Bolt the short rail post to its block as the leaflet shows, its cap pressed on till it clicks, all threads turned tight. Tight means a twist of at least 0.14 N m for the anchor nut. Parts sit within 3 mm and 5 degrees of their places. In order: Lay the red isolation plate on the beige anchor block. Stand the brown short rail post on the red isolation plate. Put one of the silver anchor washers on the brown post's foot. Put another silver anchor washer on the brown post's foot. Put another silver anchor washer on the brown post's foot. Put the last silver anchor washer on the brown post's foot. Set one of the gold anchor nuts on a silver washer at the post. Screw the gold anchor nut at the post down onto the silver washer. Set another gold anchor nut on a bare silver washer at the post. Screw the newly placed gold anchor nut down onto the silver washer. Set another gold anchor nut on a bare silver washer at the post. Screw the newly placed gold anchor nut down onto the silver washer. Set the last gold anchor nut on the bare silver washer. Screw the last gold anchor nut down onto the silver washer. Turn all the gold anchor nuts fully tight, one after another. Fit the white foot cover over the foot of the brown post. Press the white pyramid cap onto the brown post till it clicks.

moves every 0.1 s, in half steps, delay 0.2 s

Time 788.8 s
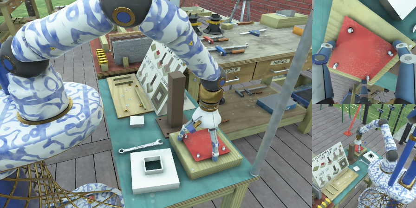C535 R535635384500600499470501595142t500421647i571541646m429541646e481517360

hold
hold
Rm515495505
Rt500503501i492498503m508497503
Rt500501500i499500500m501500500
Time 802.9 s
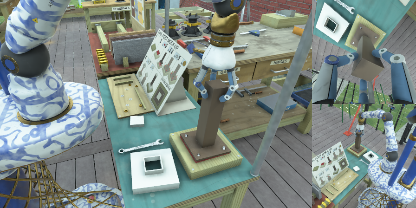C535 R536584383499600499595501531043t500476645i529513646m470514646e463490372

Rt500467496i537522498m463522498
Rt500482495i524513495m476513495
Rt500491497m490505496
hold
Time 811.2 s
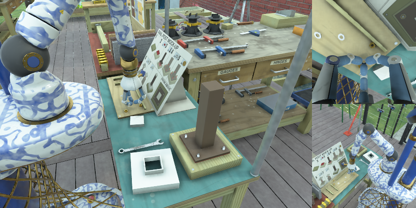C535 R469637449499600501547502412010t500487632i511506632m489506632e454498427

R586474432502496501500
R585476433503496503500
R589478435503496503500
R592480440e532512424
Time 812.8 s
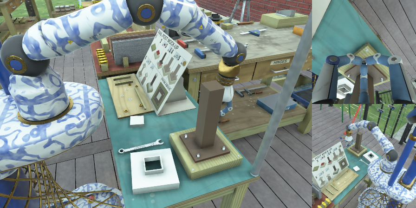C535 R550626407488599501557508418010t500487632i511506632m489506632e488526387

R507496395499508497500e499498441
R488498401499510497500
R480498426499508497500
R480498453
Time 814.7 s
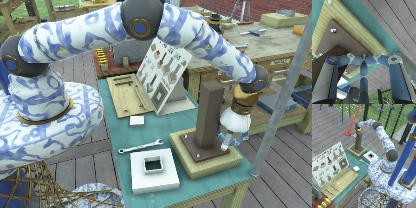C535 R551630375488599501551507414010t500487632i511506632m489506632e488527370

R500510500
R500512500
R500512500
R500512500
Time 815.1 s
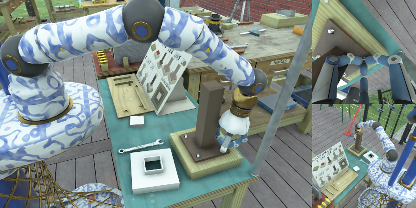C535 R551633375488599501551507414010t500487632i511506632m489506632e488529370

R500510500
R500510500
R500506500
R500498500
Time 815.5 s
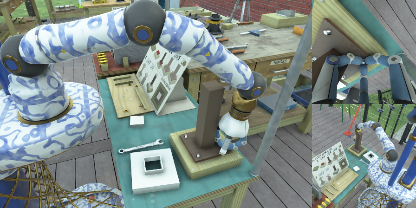C535 R551635375488599501551507414010t500487632i511506632m489506632e489531371

hold
hold
hold
hold
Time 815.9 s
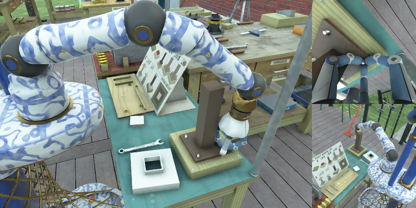C535 R551635375488599501551507414010t500486633i511506631m489506632e489531371

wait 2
Rt500502499i499499499m502499498
Rt500501500i499500500m501500500
Rt500499500i501501500m499501500
Rt500498500i502501500m498501500
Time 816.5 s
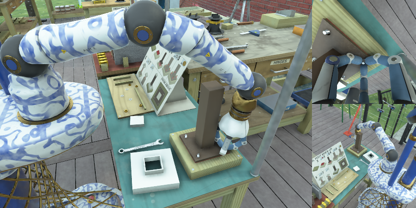C535 R551635375488599501551507414010t500486633i511506632m489506632e489531371

R498500499t500497500i503501500m497502500
Rt500496500i504502501m496502500
hold
hold
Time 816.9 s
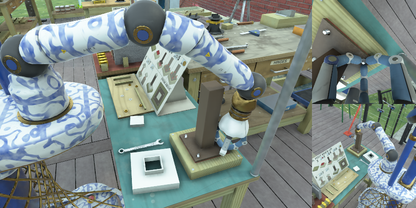C535 R551635375488599501551507414015t500484633i513507631m487508632e489531371

R500496500
R500486500i502502501
R503478503i501501500
R508470507500498500500
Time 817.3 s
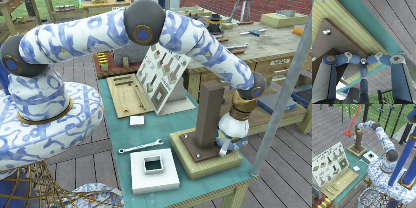C535 R551634375488599501551507414020t500482633i515509632m484509632e488530371

R516472522502490501500
R524478548501478503500
R518484573503466503500
R500488595504454501500
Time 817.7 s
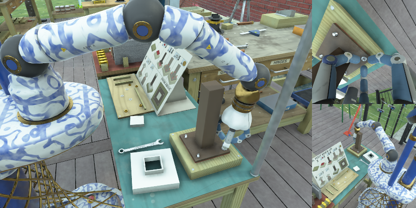C535 R554628380488599501558508419020t500481633i516509632m484509632e489530374

R477488602504450499500
R458490600505448497500
R442492592507450498500
R427492581508454496500e477440511
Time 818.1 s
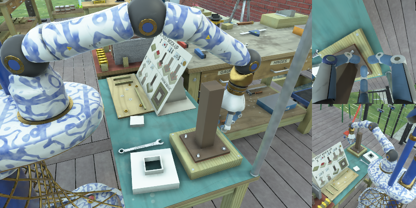C535 R552626398487599500579510440021t500481633i516509632m484509632e489529381

R411492565508460496500
R400492547506464496500
R395494537506468496500
R393494532506472496500
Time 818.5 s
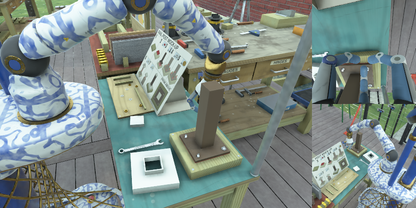C535 R533625415491600500596509472021t500481633i516509632m484509632e482512385

R393494530505474497500
R393496532503474497500
R398502540503474497500
R405506553503474497500e477476532
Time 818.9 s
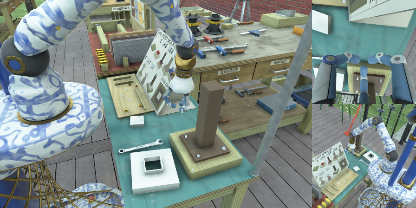C535 R514624421494600502599506489021t500481633i516509632m484509632e476502386

R412512563501474498500
R419516572501474498500
R424520578501474498500
R427520579499476497500
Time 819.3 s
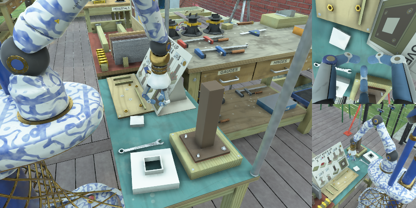C535 R492626435497600502599502512021t500481633i516509632m484509632e469496398

R428520577499476497500
R427520581499474497500
R429522580500476500500
R429522580501476498500e478522566
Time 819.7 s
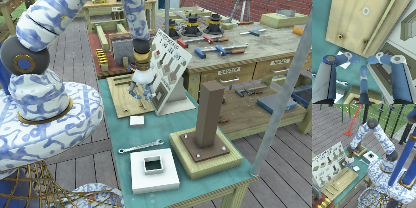C535 R479630450499600501596501527021t500481633i516509632m484509632e465497410

R437520568501478498500e478522560
R451518553501482498500e479520550
R469520536500490500500
R487524515500496500500
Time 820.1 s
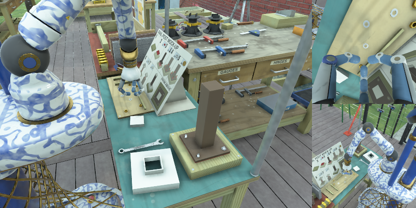C535 R465635466500600500590500543021t500481633i516509632m484509632e460501425

R497520501
R501510498
hold
R500500500
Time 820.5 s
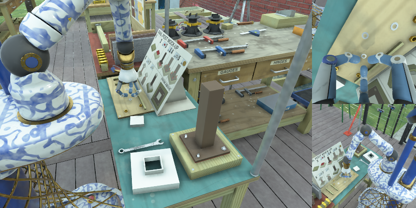C535 R462639469500600500589500546021t500481633i516509632m484509632e458505431

hold
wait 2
R503514499
R503530499
R503530499
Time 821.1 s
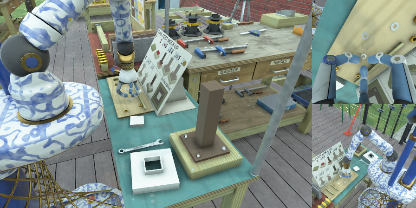C535 R462639469500600500589500546021t500481633i516509632m484509632e458505431

R501520498500498500500
R501510498
R502504501500500500500
hold
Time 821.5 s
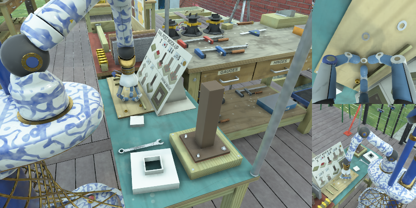C535 R463645469500600500589500547021t500481633i516509632m484509632e459509434

R500500500t500501500
Rt500503500i498499500m502499500
Rt500505500i496498500m504498500
Rt500505500
R500502500t500504500i496498500m504498500
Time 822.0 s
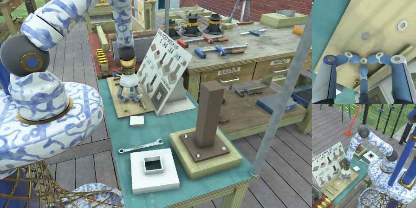C535 R463645469500600500589500546019t500483633i515509632m485509632e459509434

Rt500504500i496498500m504498500
Rt500504500i496498500m504498500
Rt500501499i498499499m502499499
Rt500502497i496497496m504498496
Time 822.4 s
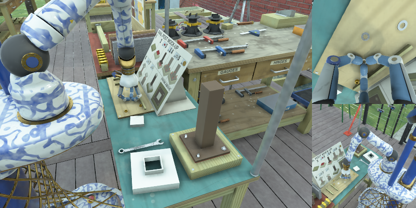C535 R463645469500600500589500546010t500488633i511507633m488507633e459509434

R501502498
hold
hold
R500500500
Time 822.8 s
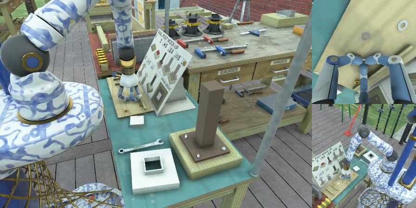C535 R463645469500600500589500546010t500488632i512507632m488506632e459509434

hold
R500498500
R500488500
R503474497
R521464475
R540462450498498499500
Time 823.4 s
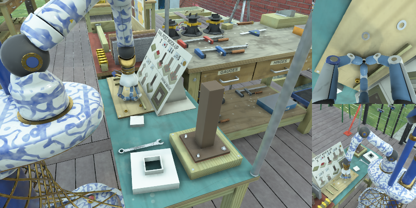C535 R463644469500600500589500546010t500487632i512507632m488506632e459508434

R558466433497496501500
R566472429497496501500
R573476427497496501500
R573478425496494501500
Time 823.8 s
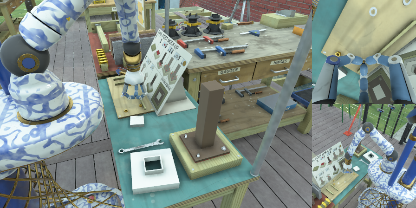C535 R472636458500600499588501548010t500487632i512507632m488506632e462502423

R573480427
R575480428498496499500
R577480427498496499500e523498425
R577480427496496501500e521502429
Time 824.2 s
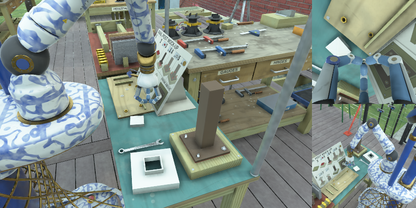C535 R489631440500600497586502551010t500487632i512507632m488506632e470499404

R576482430496496501500e517506436
R579484433496496499500
R586486438496498499500
R590490444496500501500
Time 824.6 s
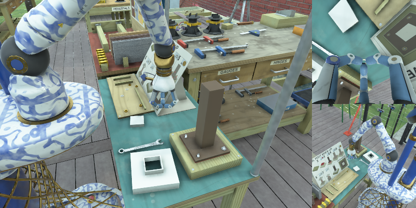C535 R504628426499600495585503553010t500487632i512507632m488506632e473500393

R595494449496502501500
R594496453496502501500
R594496451494502500500
R593496449
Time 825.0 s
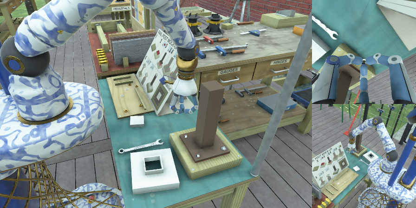C535 R523626414498600492585506553010t500487632i512507632m488506632e478505384

R583496447496502499500
R568498447
R539510458499502497500
R513520473
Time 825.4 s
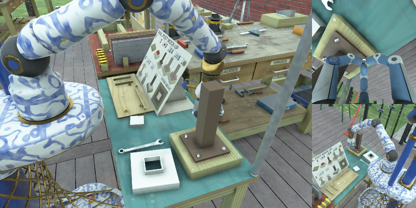C535 R542625402497599489585508552010t500487632i512507632m488506632e484516379

R499518489
R497512495
hold
R498502499
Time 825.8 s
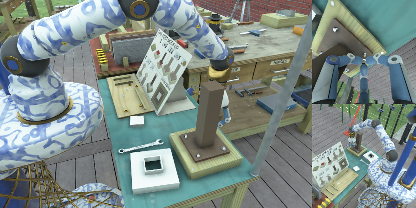C535 R544628398498599489586507551010t500487632i512507632m488506632e485518378

hold
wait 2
R499502502
R499506502
R499510502e504508495
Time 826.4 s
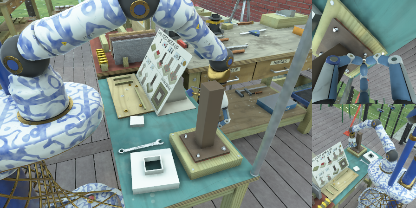C535 R544628398498599489586507551010t500487632i512507632m488506632e485518378

R499512502
R499512502
R500510500
R498510499
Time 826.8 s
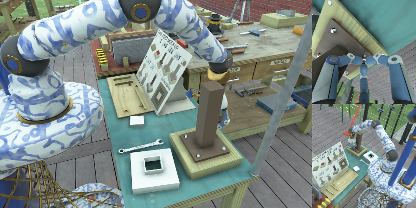C535 R544630398498599489586507551010t500487632i512507632m488506632e486520377

R498512499
R500512500
R500512500
R500512500i495498497m504498498
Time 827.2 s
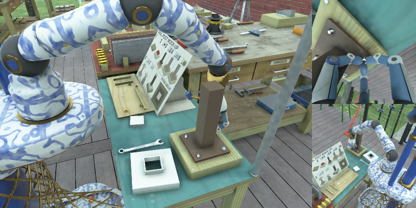C535 R543633398498599489586507551010t500487632i512507632m488506632e486521377

R500510500
R500508500
R500498500
hold
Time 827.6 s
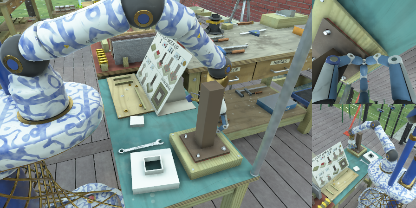C535 R544635398498599489586507551010t500487632i511506631m488506632e487523378

hold
hold
hold
hold
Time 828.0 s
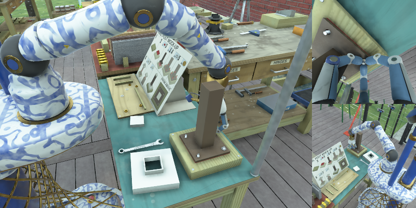C535 R544635398498599489586507551010t500487632i511506632m488506633e487523378

Rt500502499i498499499m503498498
Rt500501500i499500500m501500500
Rt500499500i501500500m499500500
Rt500498500i502501500m498501500
Rt500497500
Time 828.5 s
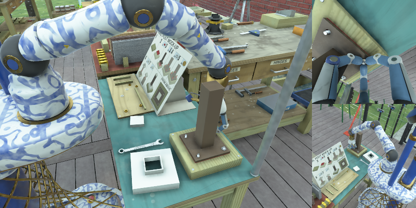C535 R544635398498599489586507551010t500487632i511507632m488506633e487523378

Rt500496500i503502500m497502500
Ri503502501m498502500
Rt500498500
R500498500
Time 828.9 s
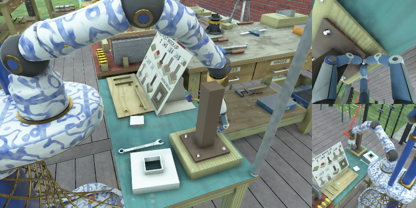C535 R544635398498599489586507551015t500484632i513508632m486507633e487523378

R500490500i502501501
R499480502
R495470509
R482470522500502500500
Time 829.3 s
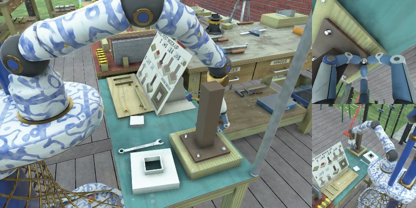C535 R544634398498599489586507551020t500482632i515509633m485509633e487522378

R455474540501506498500
R431482551501508498500
R411488553503510499500
R403492552504512499500
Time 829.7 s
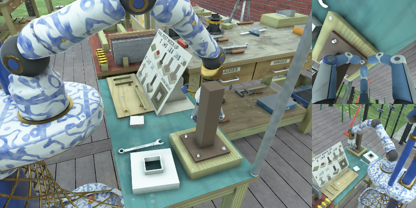C535 R537628404499599489587506549020t500482632i516509633m485509633e484516380

R401494549504512499500
R401494549504512499500
R403498552504512499500e471464530
R407502558504514501500
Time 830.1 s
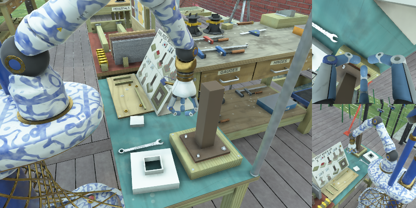C535 R515626417501600492591503541020t500482632i516509633m485509633e475501388

R413506566504516501500
R417508572504516501500
R420510575502516501500
R422512575502518501500
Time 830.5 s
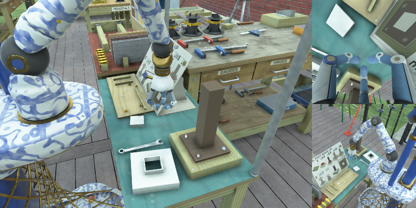C535 R498627429500600495595501532020t500482632i516509633m485509633e471497395

R422514575503518499500
R422512575504516499500
R424512578504516501500
R424512576502518501500
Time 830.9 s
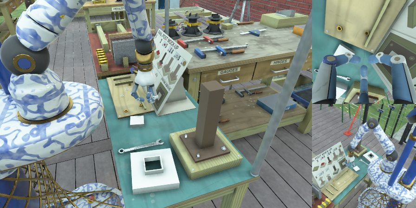C535 R482630445501600496598500520020t500482632i516509633m485509633e465496411

R424514578502518501500e464512564
R424512578503518499500e461514561
R427512575503516499500e458514558
R431512568502516501500e459514554
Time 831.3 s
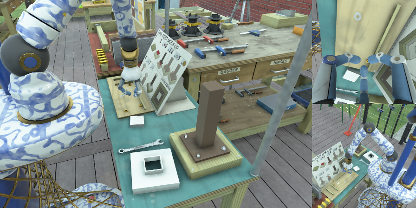C535 R466633462500600498600500507020t500482632i516509633m485509633e457498425

R443514557504512501500
R460516539502508501500
R479522518502504501500
R494522506
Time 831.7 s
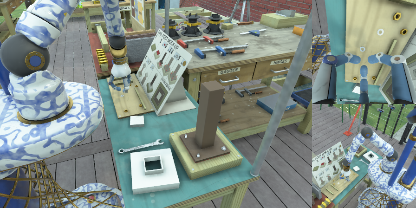C535 R452636476500600499600500496020t500482632i516509633m485509633e447502438

R503514499
R503504499
hold
hold
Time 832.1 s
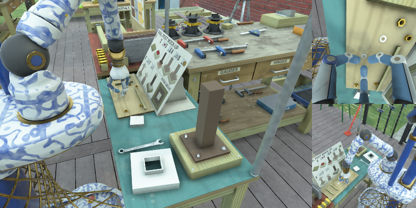C535 R451639477500600500600500496020t500482632i516509633m485509633e447504440

hold
R501514498
R501528498
R500530500
R500522500
hold
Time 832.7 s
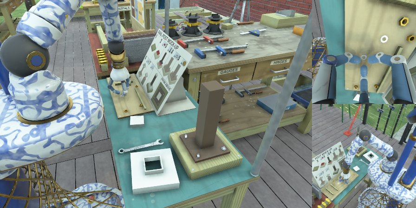C535 R451642477500600500600500496020t500482632i516509633m485509633e447506442

hold
hold
Rt500503500i498499500m502499500
Rt500505500i496498500m504498500
Rm504498500
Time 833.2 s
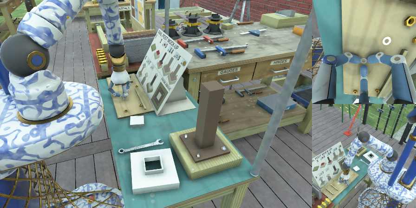C535 R451645477500600500600500496020t500482632i516509633m485509633e447508444

Rt500504500i496497500m504498500
Rt500504500i496497500m504497500
Rt500504500i496497500m504497500
R500502500t500501499i498499498m503499498
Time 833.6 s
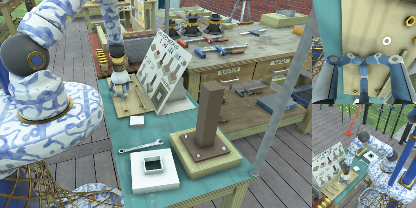C535 R451645477500600500600500496011t500488632i512507633m489507633e447508444

R500504500498502499500t500503496i495497495m505497495
R500502500
R500500500500500500500t500503497
Rt500503498i495498497m505498497
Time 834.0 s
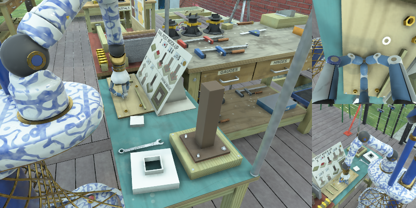C535 R451645477500600500600500495010t500488633i512506633m489506633e447508444

hold
hold
R500488500
R504476495
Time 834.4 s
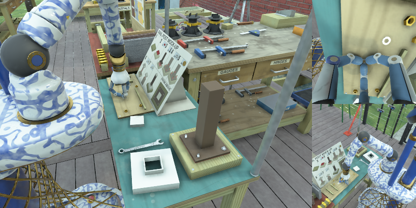C535 R451645477500600500600500495010t500488632i512506633m489506633e447508444

R522474472
R541476446498500499500
R557476430
R564478422498500499500
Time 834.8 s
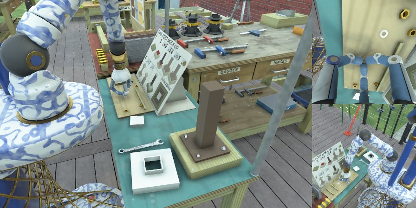C535 R454641473500600500600500495010t500488632i512506633m489506633e448505441

R566480416499500497500
R566482416
R565482418496500499500
R567484419496500499500
